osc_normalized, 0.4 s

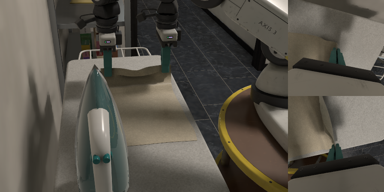R 372 -362 931, -1 0 -100, -2 -100 0, 3. L 563 -362 931, 2 -4 -100, -2 -100 4, 3. Camera 595 588 1411, -14 -84 -52, -99 15 1

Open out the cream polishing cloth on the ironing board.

[-0.004, -0.290, -0.172, 0.007, -0.012, 0.023, 0.90, 0.000, -0.291, -0.165, -0.009, 0.000, 0.015, 1.00]
